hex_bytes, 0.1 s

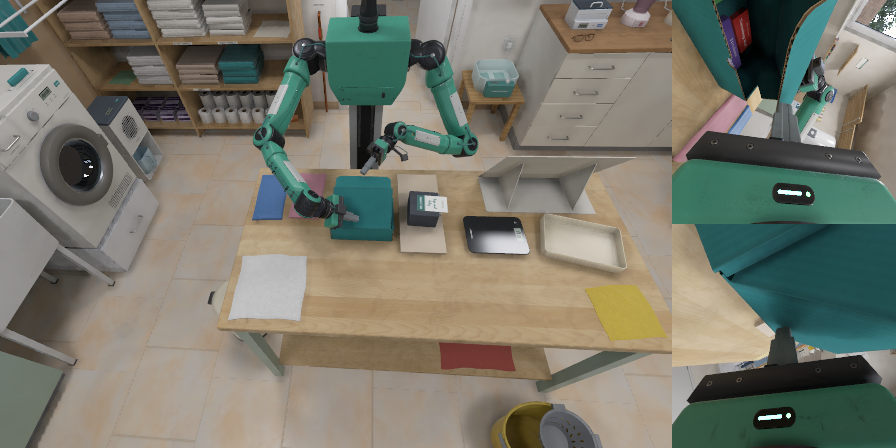R 21 989 732, 76 64 15, 7 -31 95, 0. L 62 924 905, -63 28 -73, -3 -94 -34, 0. Base. Camera 1988, -4 81 58, 100 5 0

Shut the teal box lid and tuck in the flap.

808807815800800800FFF80D7C9810800800800FF1800800800
